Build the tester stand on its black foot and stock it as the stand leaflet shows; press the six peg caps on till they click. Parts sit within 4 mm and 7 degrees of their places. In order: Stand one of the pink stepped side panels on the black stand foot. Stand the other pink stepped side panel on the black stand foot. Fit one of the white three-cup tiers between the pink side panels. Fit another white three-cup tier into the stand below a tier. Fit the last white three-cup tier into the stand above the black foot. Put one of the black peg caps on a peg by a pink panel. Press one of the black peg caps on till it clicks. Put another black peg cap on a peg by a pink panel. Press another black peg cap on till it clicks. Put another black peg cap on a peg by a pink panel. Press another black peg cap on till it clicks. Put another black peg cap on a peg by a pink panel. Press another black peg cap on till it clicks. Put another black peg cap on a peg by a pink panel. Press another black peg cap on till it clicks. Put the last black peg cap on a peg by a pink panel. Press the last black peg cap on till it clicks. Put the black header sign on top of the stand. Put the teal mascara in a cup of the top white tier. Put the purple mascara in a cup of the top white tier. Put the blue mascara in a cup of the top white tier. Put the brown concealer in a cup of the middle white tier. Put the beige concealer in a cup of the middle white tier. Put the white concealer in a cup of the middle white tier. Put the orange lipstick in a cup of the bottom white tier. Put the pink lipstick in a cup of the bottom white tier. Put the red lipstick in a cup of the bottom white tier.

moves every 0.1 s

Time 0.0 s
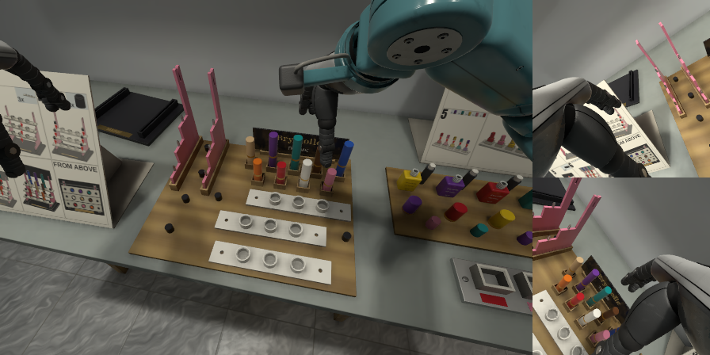C550 R514559319500600500488500599096t515488623i521606624m504606625e582543302 L426547305500600500512500401096t515512623i521394624m504394625e374542261 E493551

hold
E506490
E520465
E538432
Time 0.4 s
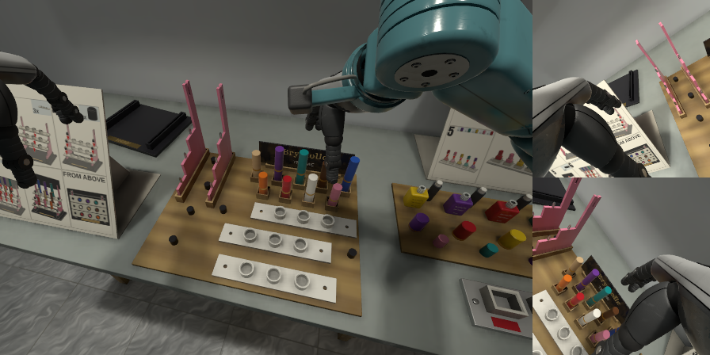C546 R518561317500600500493500600096t515488623i521606624m504606625e586545297 L430549307500600500507500400096t515512623i521394624m504394625e375544265 E496546

E552406
E558396
E552406
E536435
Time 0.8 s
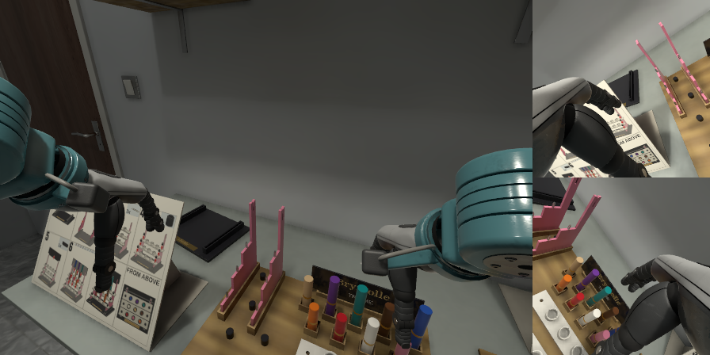C522 R539572306500600500516500599096t515488623i521606624m504606625e600556270 L451560317500600500484500401096t515512623i521394624m504394625e388555289 E509522

hold
hold
hold
hold
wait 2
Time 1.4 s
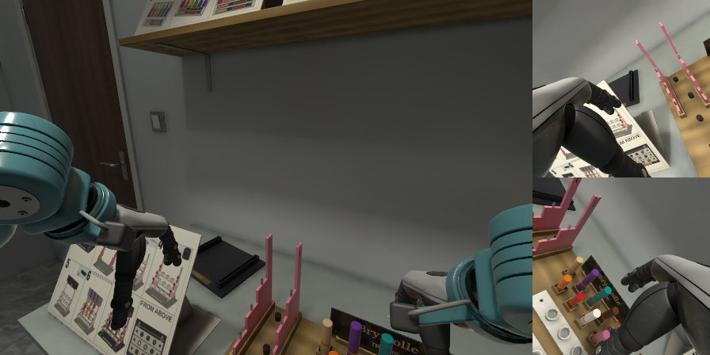C517 R543574304500600500521500598096t515488623i521606624m504606625e602558265 L455562319500600500479500402096t515512623i521394624m504394625e391557294 E511517

R500492497e501490500
R499483492e502479500
R497472487e503467499
R495467484e501460498
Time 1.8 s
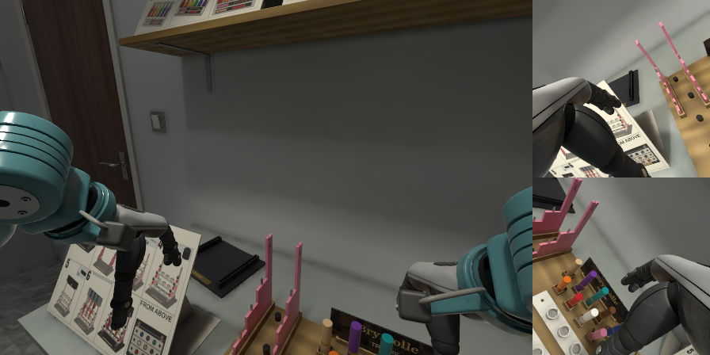C517 R542568301500600500521500598096t515488623i521606624m504606625e602550265 L455562319500600500479500402096t515512623i521394624m504394625e391557294 E511517

R496472486e501464496
R498482491e503474494
R500492496e502487496
R500497499e500496499
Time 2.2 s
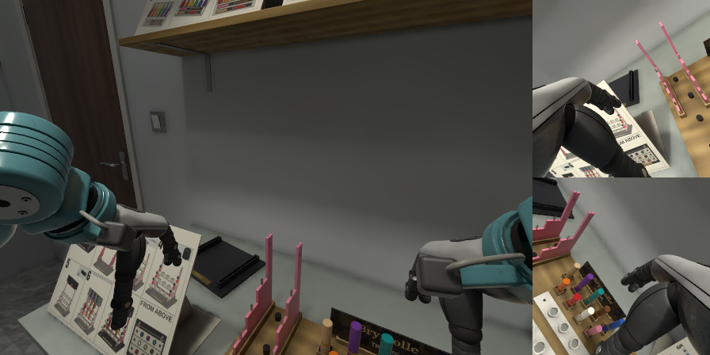C517 R541559296500600500521500598096t515488623i521606624m504606625e603539264 L455562319500600500479500402096t515512623i521394624m504394625e391557294 E511517

Re500500500
hold
hold
R500499500 L500499500
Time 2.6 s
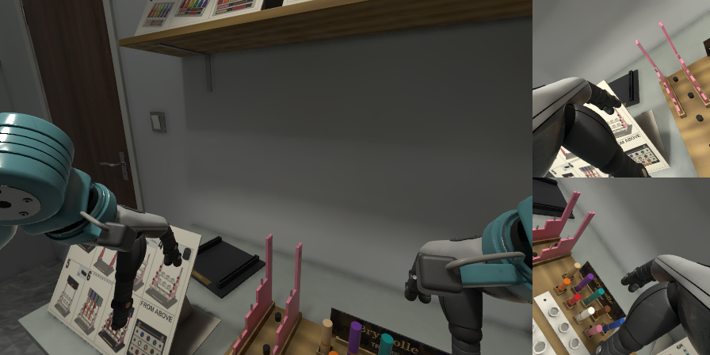C517 R541559297500600500521500598096t515488623i521606624m504606625e603539264 L455562319500600500479500402096t515512623i521394624m504394625e391557294 E511517

R500495499e500497499 L500495500e500496499
R500490499e499494498 L500489499e501491498
R500485499e498490497 L500484498e501486496
R500481499e498485495 L500480499e500482495
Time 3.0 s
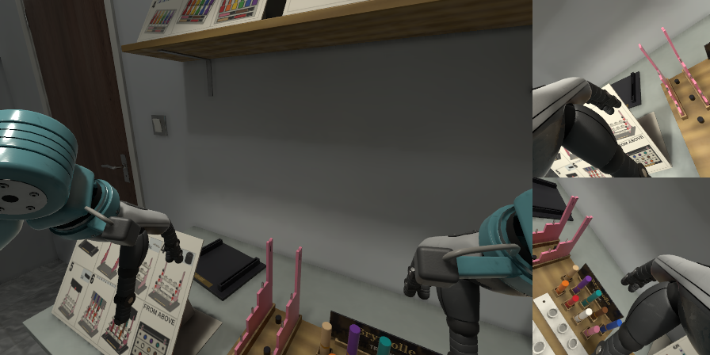C517 R541559298500600500521500598096t515488623i521606624m504606625e603541265 L455562320500600500479500402096t515512623i521394624m504394625e392558295 E511517

R500476499e497481495 L500476500e501478495
R500473499501500500500e496480495 L500473499501500500500e503477496
R501472500e497479495 L500473499e503477496
R500476500e497480495 L500476500e501478495
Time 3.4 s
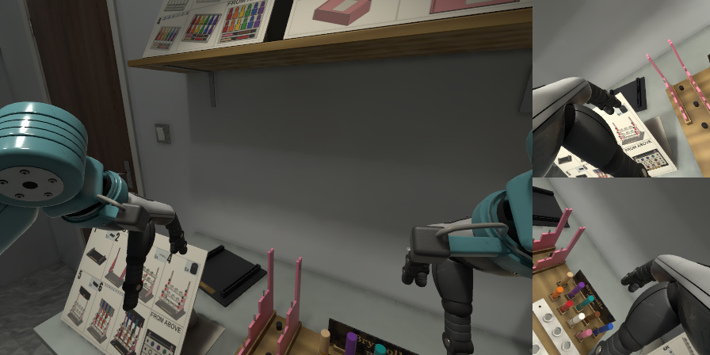C517 R542557302500600501521499598096t515488623i521606624m504606625e602541267 L456560325500600501480501402096t515512623i521394624m504394625e394557297 E511517

R500479500e498480495 L500479501e500479495
R500480500e498482496 L500481500e501481496
R500483500e498485496 L500483500e501483496
R500482500e498483496 L500481500e501482496
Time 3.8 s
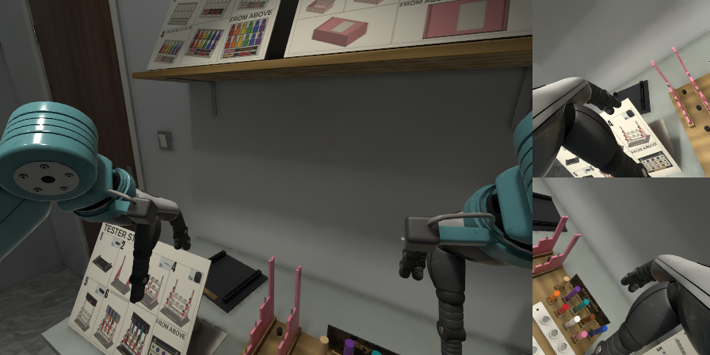C517 R543557305500600501521499598096t515488623i521606624m504606625e602543268 L457560327500600501480501402096t515512623i521394624m504394625e394558298 E511517

R500482500e498483496 L500481500e500482496
R500482500e498484497 L500482500e501482496
R500482501e498483497 L500482500e501482496
R500481500e498482496 L500481500e501481496
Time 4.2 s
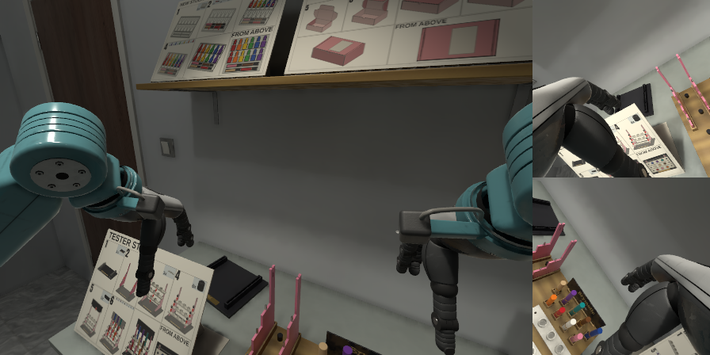C517 R543558307500600501521499598096t515488623i521606624m504606625e602544269 L457560330500600501479501402096t515512623i521394624m504394625e395558299 E511517

R500480500e498482497 L500480500e501480496
R500479500e498482497 L500480501e501480496
R500478501e498480497 L500478501e501479497
R500480500e498482497 L500479500e502480497
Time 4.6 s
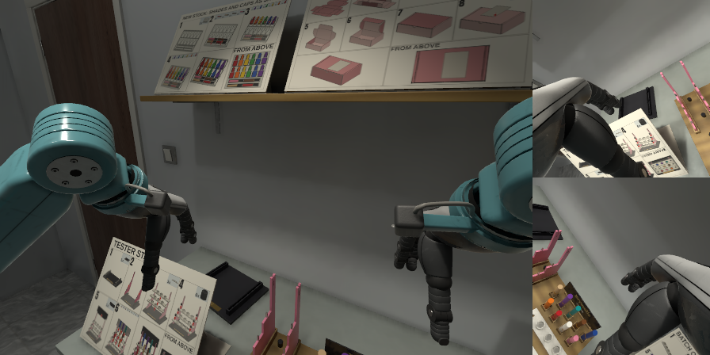C517 R544557310500600501521499598096t515488623i521606624m504606625e601545270 L458560332500600501480501402096t515512623i521394624m504394625e396559300 E511517

R501481500e498482497 L500480500e501481497
R501481500e498483497 L500481500e501481497
R500480501e497482498 L500481500499500500500e501481498
R500481501e497484499 L500482501e502482498
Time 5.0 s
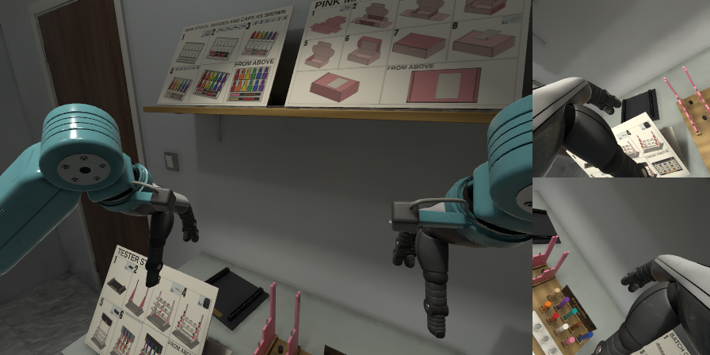C517 R544558312500600501521499598096t515488623i521606624m504606625e601546271 L458561334500600500479500402096t515512623i521394624m504394625e397559301 E511517

R500481500499500500500e497484499 L500481501e502482498
R500480500e497483499 L500480500e502481498
R500482500e498484499 L500481500e501483498
R500485501e499487498 L500485500e501486497
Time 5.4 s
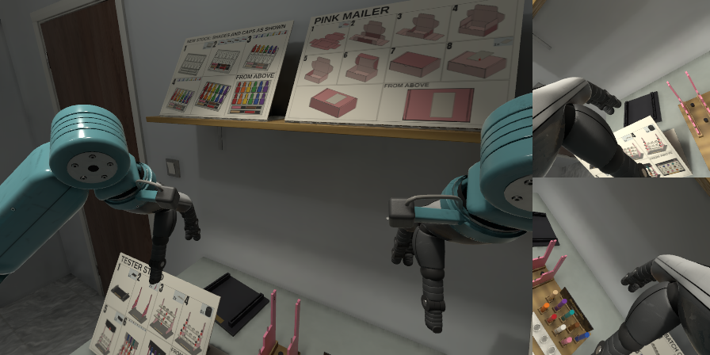C517 R545558314500600500521500598096t515488623i521606624m504606625e600548272 L458561336500600500480500402096t515512623i521394624m504394625e398560302 E511517

R500490501e500489498 L500490501e500489497
hold
R500499500
hold
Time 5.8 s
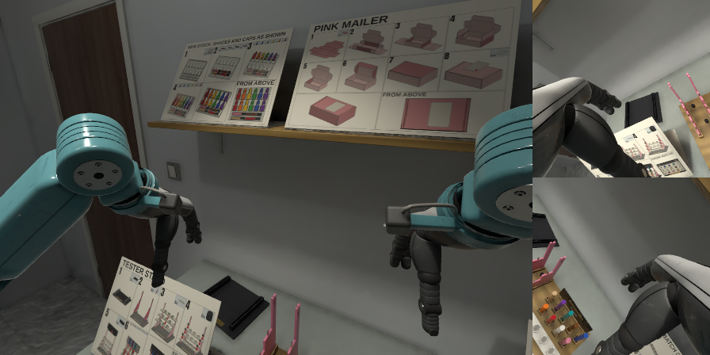C517 R545560315500600500521500598096t515488623i521606624m504606625e600548272 L459563337500600500479500402096t515512623i521394624m504394625e398561302 E511517

hold
hold
hold
B502502502
B505507506
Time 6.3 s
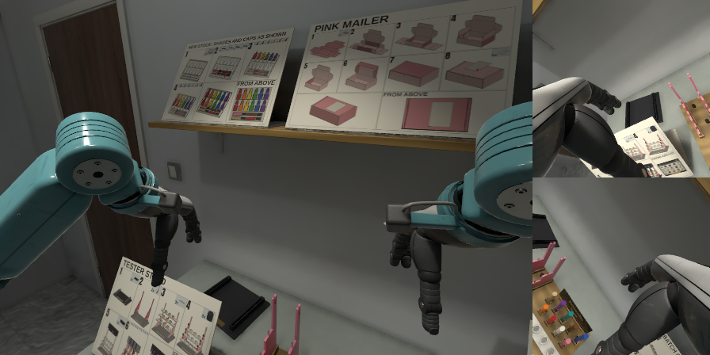C517 R545560315500600500521500598096t515488623i521606624m504606625e600548272 L458563337500600500479500402096t515512623i521394624m504394625e398561302 E511517

B510514511
B515522517
B520528522
B524534526
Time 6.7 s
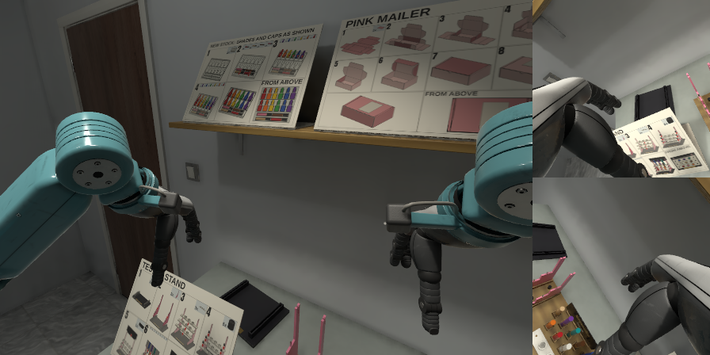C517 R545560315500600500521500598096t515488623i521606624m504606625e602548269 L458563337500600500480500402096t515512623i521394624m504394625e400561301 E511517

B527539531
B530544535
B533548538
B535551540
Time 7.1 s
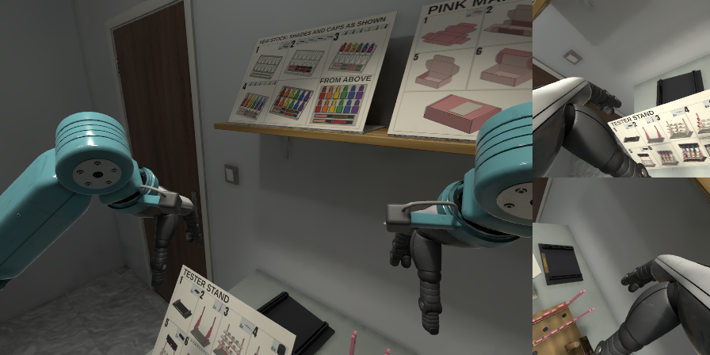C517 R545560315500600500521500598096t515488623i521606624m504606625e600548272 L458563337500600500480500402096t515512623i521394624m504394625e398561302 E511517

B536554542
B537556543
B538557544
B538557545
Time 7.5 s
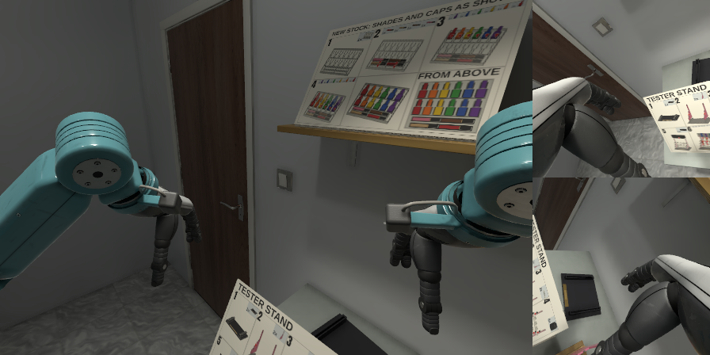C517 R545560315500600500521500598096t515488623i521606624m504606625e604548267 L459563337500600500479500402096t515512623i521394624m504394625e402561300 E511517

B538556544
B537554543
L501499499 B535552541
B533549538
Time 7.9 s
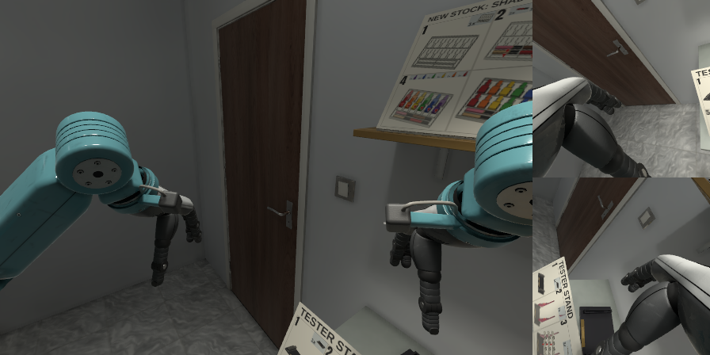C517 R545560315500600500521500598096t515488623i521606624m504606625e603548268 L459563337500600500479500402096t515512623i521394624m504394625e402560300 E511517

B530545535
B527540532
B524535528
B521529523
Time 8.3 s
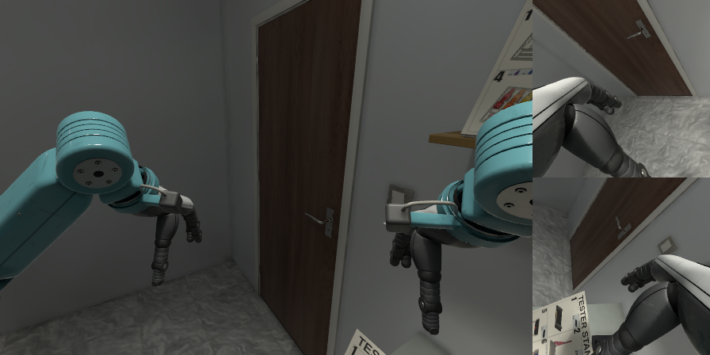C517 R545560315500600500521500598096t515488623i521606624m504606625e602548269 L459563337500600500479500402096t515512623i521394624m504394625e401560301 E511517

B516522518
B511515512
B507509507
hold
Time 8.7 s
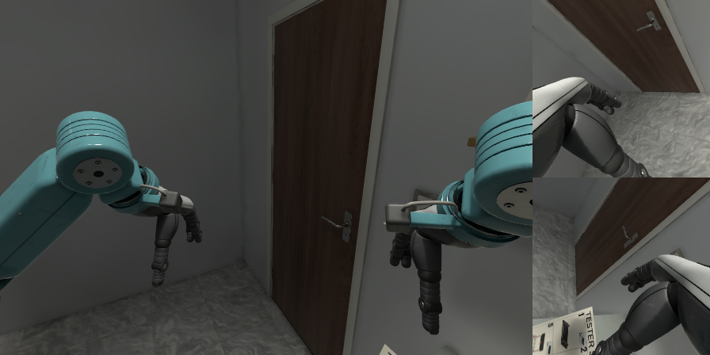C517 R545560315500600500521500598096t515488623i521606624m504606625e601548271 L459563337500600500479500402096t515512623i521394624m504394625e399560301 E511517

hold
hold
hold
hold
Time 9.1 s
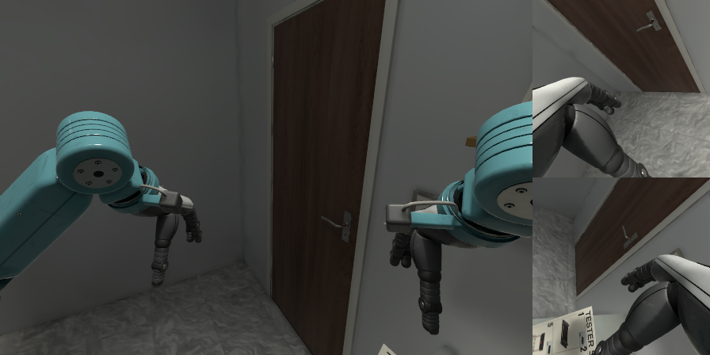C517 R545560315500600500521500598096t515488623i521606624m504606625e600548272 L459563337500600500479500402096t515512623i521394624m504394625e398560302 E511517

hold
hold
hold
E497501
E482507
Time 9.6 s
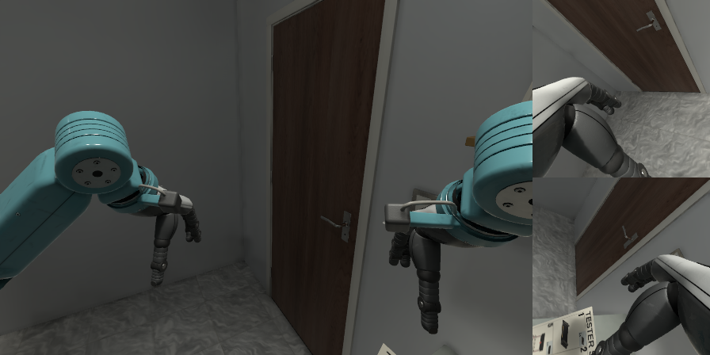C517 R544560315500600500520500598096t515488623i521606624m504606625e600548273 L458563337500600500480500402096t515512623i521394624m504394625e398560301 E511517

E456517
E424530
E394541
E370551
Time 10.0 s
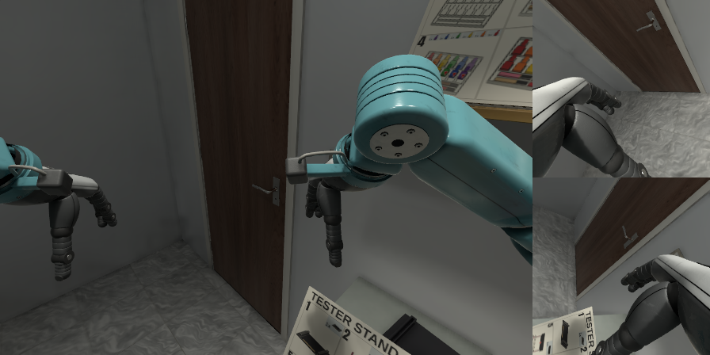C525 R510556327500600500486500599096t515488623i521606624m504606625e577544306 L422559318500600500515500401096t515512623i521394624m504394625e377557264 E491525

E353557
E346560
E348560
E359555
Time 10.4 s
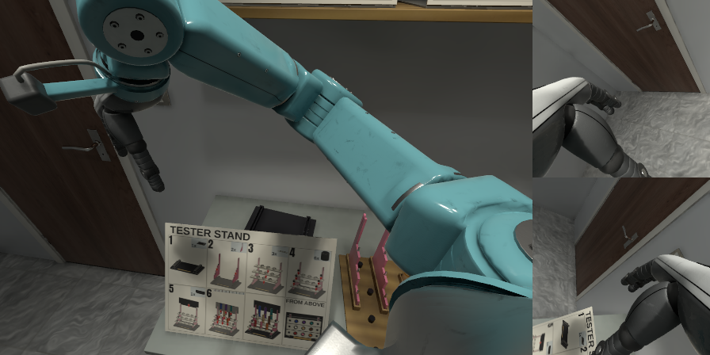C540 R443549316500600500427500569096t515488623i521606624m504606625e508538341 L379552254500600500573500431096t515512623i521394624m504394625e377550184 E453540

E379547
E406537
E440524
hold
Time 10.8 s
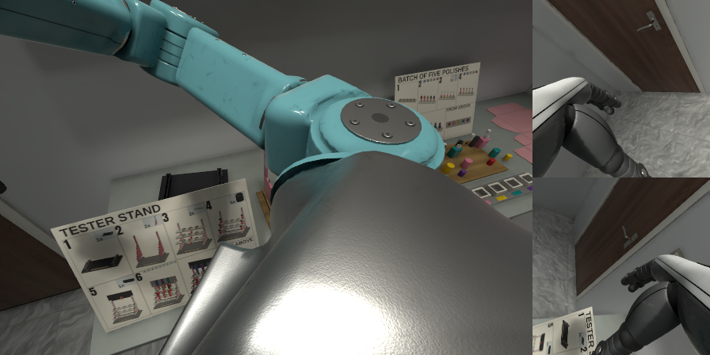C549 R412546290500600500406500535096t515488623i521606624m504606625e462534339 L377548208500600500594500465096t515512623i521394624m504394625e402546144 E430549

hold
hold
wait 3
R501501501m500499500
R507505508501498500500t500506501i500494501m500494500e513498513
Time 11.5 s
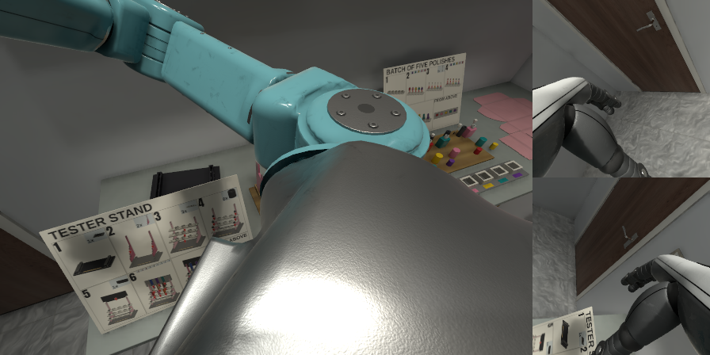C549 R410545289500600500406500533096t515488623i521606624m504606625e460534338 L377548206500600500595500467096t515512623i521394624m504394625e404546141 E429550

R514510517501496500500t500511501i500489501m500488500e528494525
R525515528502494500500t500512501i500488501m500488500e545492535
R533518535502492500500t500513500i500488500m500488500e558497538
R537519538502491500500t500512500i500489500m500488500e564506534
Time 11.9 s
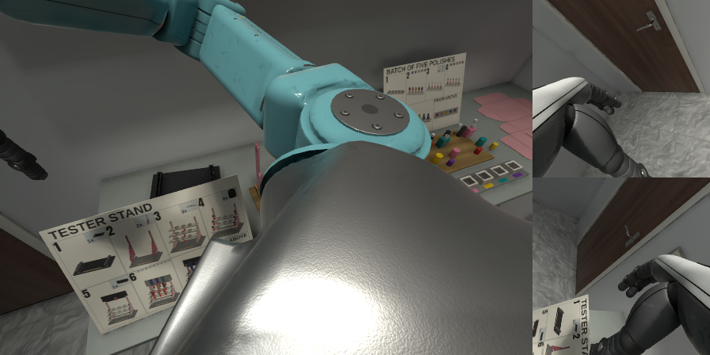C549 R420551299499600503403499525076t515501624i521592626m504593625e477531351 L377548206500600500594500467096t515512623i521394624m504394625e404546141 E429550

R539520537502491499500t500512500i500489500m500488500e568511528
R538521537503491499500t500513500i500489500m500488500e571514521
R537521537503491500500t500511500i500489500m500488500
R537523537503492500500t500510500i500488500m500488500
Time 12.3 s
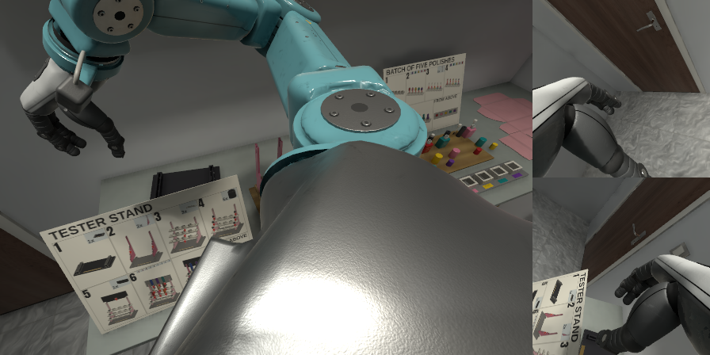C549 R435560315499600507401498511046t515516624i521578626m504577625e507537360 L377548206500600500594500467096t515512623i521394624m504394625e405546141 E429550

R537523536502492499500t500509500i500488500m500488500
R536522536502492499500t500509500i500494500m500495500
R535522537503492500500t500503500i500495500m500496500
R536523537503491500500t500504500m500498500e569482469
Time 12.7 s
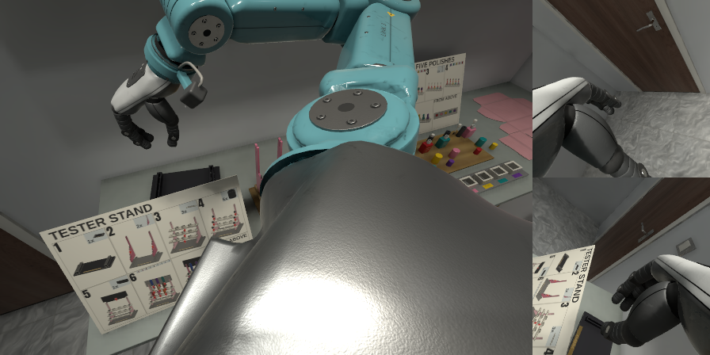C549 R451570330498599510400498499026t515526625i521567626m504567625e542531354 L377548206500600500594500467096t515512623i521394624m504394625e405546141 E429550

R536524536503491500500t500502499i500496499e558485467
R535526536502492500500t501509498i500493498m500496499e545489469
R535527535502492500500t500501500i500501500m500499500e535491472
R533530533503492500500e525496478
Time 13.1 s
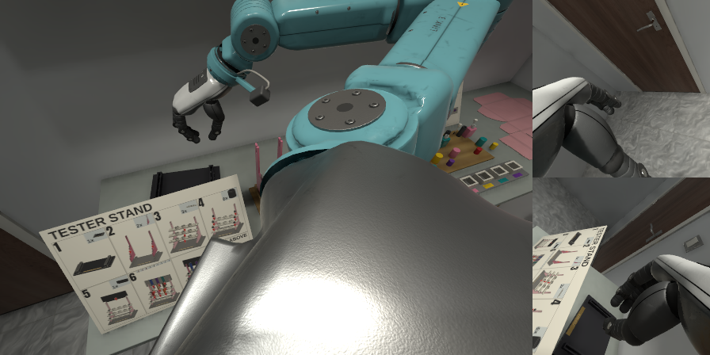C549 R466581345496599513401498487016t516531623i521562624m504564625e562526341 L377548206500600500595500467096t515512623i521394624m504394625e404546141 E429550

R531532531503492500500i500504501m500502500e517500484
R529535530503493500500m500501500e512505489
R528538529503493500500
R528541528503493500500
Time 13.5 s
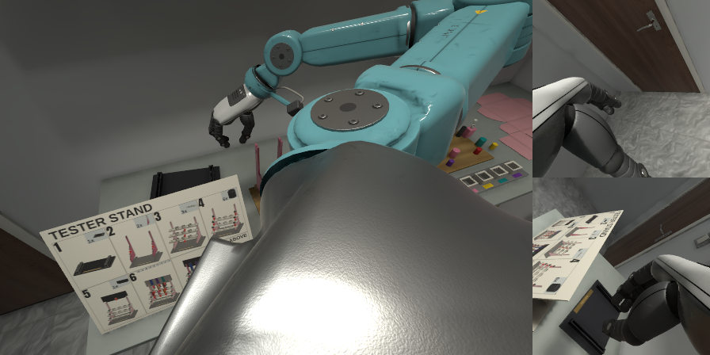C549 R478595358494599516403498477022t515528624i521565625m504565625e568528336 L377548206500600500594500467096t515512623i521394624m504394625e405546141 E429550

R526543525502493499500
R522545521502494499500
R518547517502495500500
R516548515502496500500
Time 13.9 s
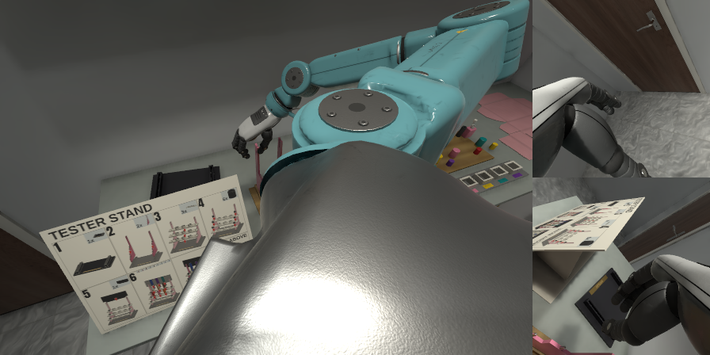C549 R488615367493598518405499469022t515528624i521565625m504565625e568535337 L377548206500600500595500467096t515512623i521394624m504394625e405546141 E429550

R514549514502497500500
R510550512
R506549509501499499500
R503539505501499499500
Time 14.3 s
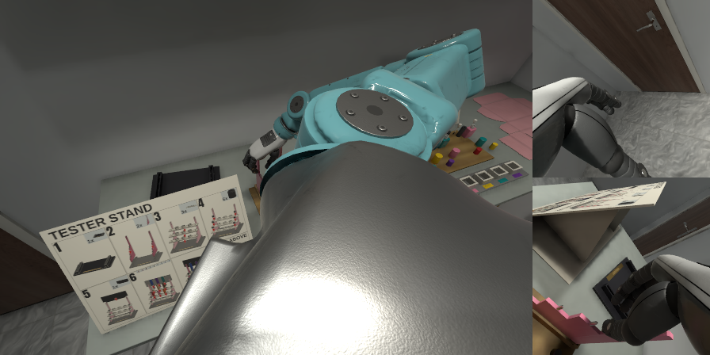C549 R492636372492598519406499466022t515528624i521565625m504565625e563546340 L377548206500600500595500467096t515512623i521394624m504394625e404546141 E429550

R501526502
R501513501
hold
R500500500
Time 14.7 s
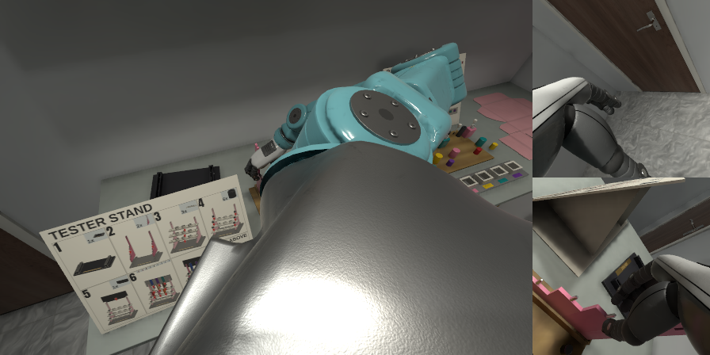C549 R493643373493598519406500465022t515528624i521565625m504565625e561550342 L377548206500600500595500467096t515512623i521394624m504394625e405546141 E429550

hold
hold
Re503506496
Re506515491
Re508520487
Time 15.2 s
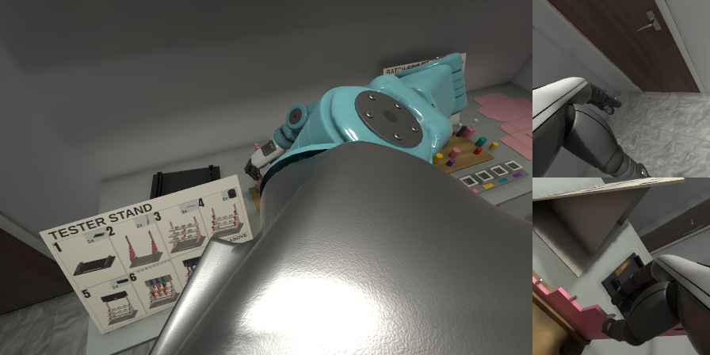C549 R492642373493598520406500465022t515528624i521565625m504565625e563555338 L377548206500600500595500467096t515512623i521394624m504394625e404546141 E429550

Re507522486
Re506524485
R500503500e503521488
R499507500e499514494
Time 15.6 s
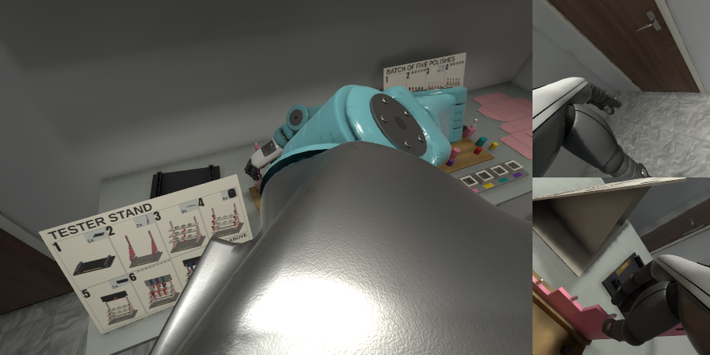C549 R492643373493598519406500465022t515528624i521565625m504565625e565561334 L377548206500600500595500467096t515512623i521394624m504394625e404546142 E429550

R500512500500499500500e497524489
R499519499e493542479
R498521498e491542478
R498517498e491529485
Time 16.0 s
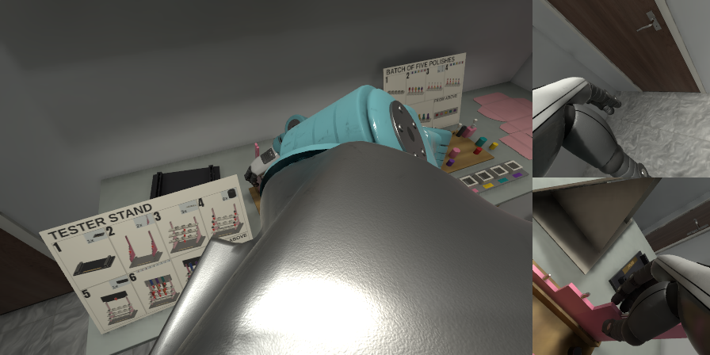C549 R492651373492598519407500464022t515528624i521565625m504565625e562575327 L377548206500600500595500467096t515512623i521394624m504394625e404546141 E429550

R499510500e494516492
R500504500e497507496
hold
hold
hold
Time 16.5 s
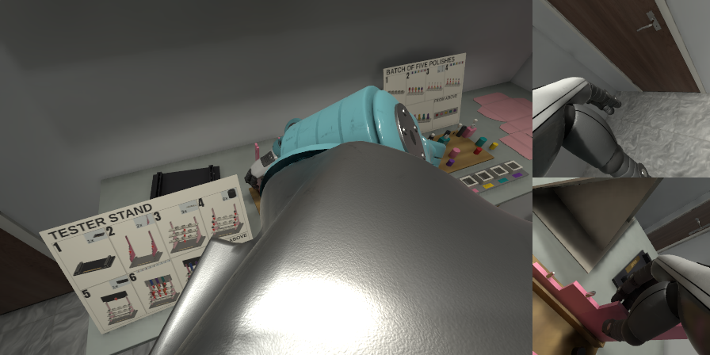C549 R492652372492598519407500464022t515528624i521565625m504565625e560580325 L377548206500600500595500467096t515512623i521394624m504394625e404546142 E429550

Rt500505500i500495500m500495500
hold
Rt500505500i500494500m500495500
Rt500505500i500494500m500495500
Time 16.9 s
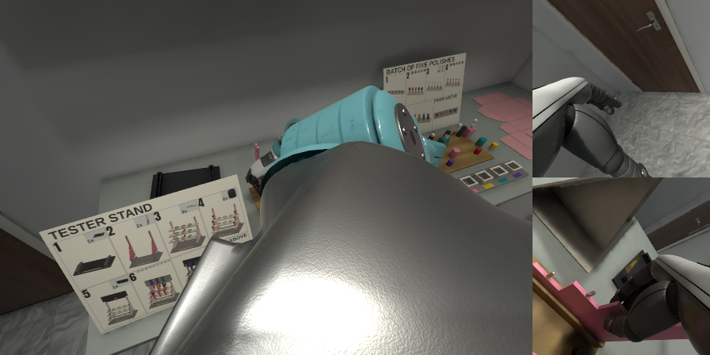C549 R492652372492598519407500464012t515533624i521560626m504560625e560580325 L377548206500600500595500467096t515512623i521394624m504394625e404546141 E429550

Rt500504500i500494500m500495500
Rt500504500i500494500m500495500
Rt500505500i500494500m500495500
Rt499500500i500497500m500495500
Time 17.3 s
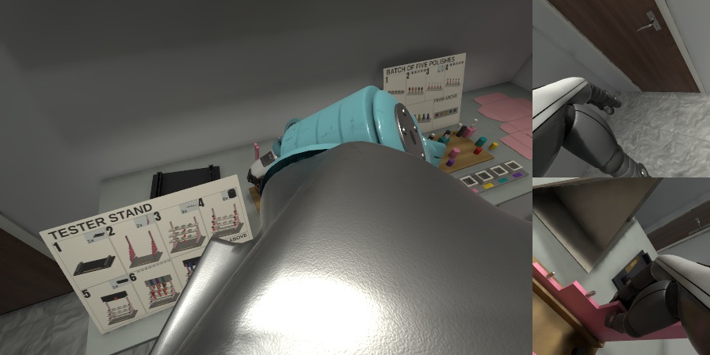C549 R492652373492598519407500464003t515536625i521554626m504555626e560580325 L377548206500600500595500467096t515512623i521394624m504394625e404546141 E429550

Rt500506498i500495498m500498499
Rt502518493i499488495m500496497
Rt503530486i498482491m501493495
Rt504531485i498480490m501491495
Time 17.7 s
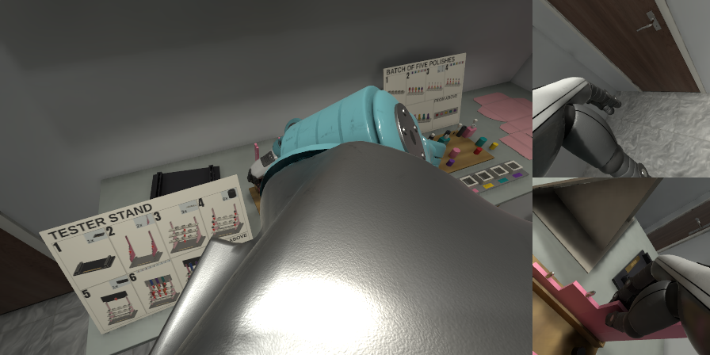C549 R492652372492598519407500464000t516538624i522553626m505554625e560580325 L377548206500600500595500467096t515512623i521394624m504394625e404546141 E429550

hold
R500499500
R500493500i498479490m500490495
R500484500
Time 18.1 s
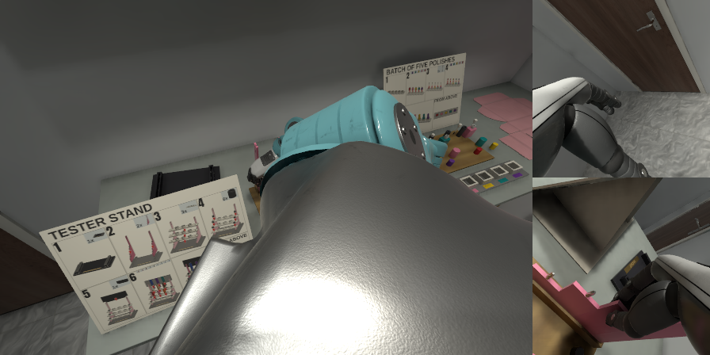C549 R492651372492598519407500464000t515538624i522553626m505554625e561579325 L377548206500600500595500467096t515512623i521394624m504394625e405546141 E429550

R500475501
R499468503
R492466505500501500500
R484468507
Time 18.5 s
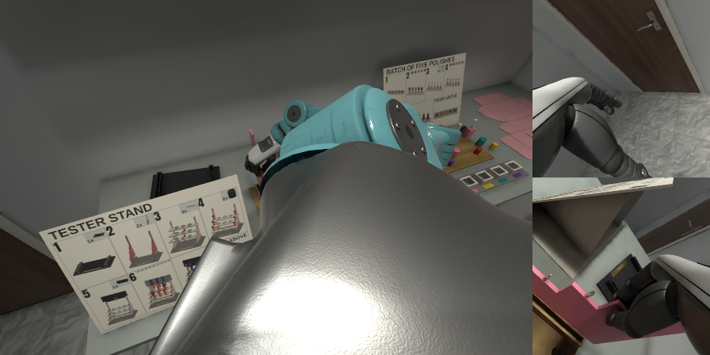C549 R490638374493598520406500465000t516538624i523553626m505554625e564573327 L377548206500600500595500467096t515512623i521394624m504394625e404546141 E429550

R475471510500501500500e491491517
R468475512500502500500e484493521
R462478514501502500500e479492525
R459480514501502500500e476490527
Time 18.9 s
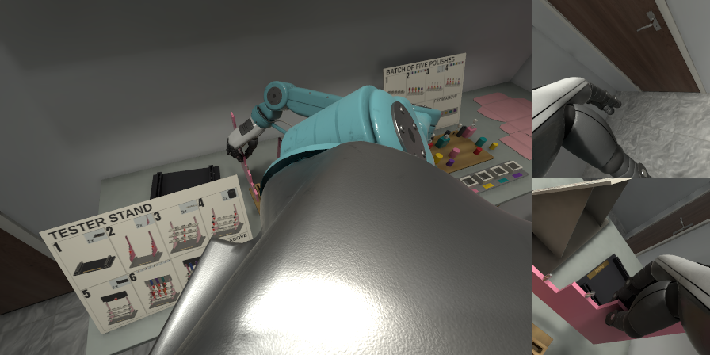C549 R476627379493598521405500467000t516538624i523553626m505554625e558569336 L377548206500600500595500467096t515512623i521394624m504394625e404546141 E429550

R464484512501502501500e477489524
R472488511501502501500e482480522
R481490510501502500500e486455527
R482493505e482444529
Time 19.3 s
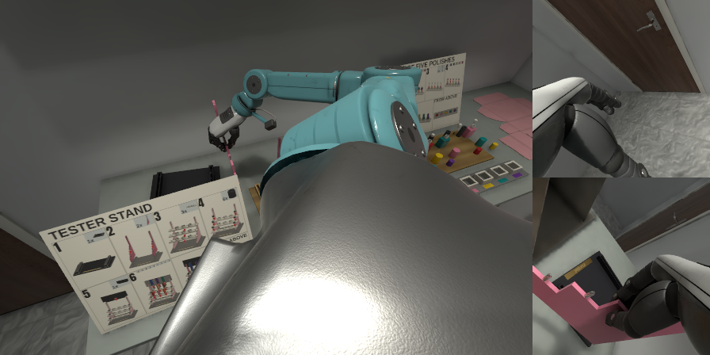C549 R465622384494597522405501470000t516538624i523553626m505554625e550559347 L377548206500600500595500467096t515512623i521394624m504394625e404546141 E429550

R481496502e480459521
R479496502500501501500e480476514
R477494504501501501500e478481512
R474494504501501500500e474481512
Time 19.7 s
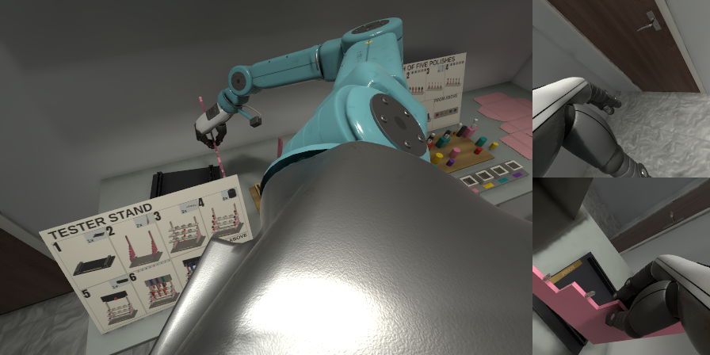C549 R455620385493597523404500471000t516538624i523553626m505554625e540545355 L377548206500600500595500467096t515512623i521394624m504394625e404546142 E429550

R471494504501502500500
R470497501
R471500498501502501500
R471502496e471492505
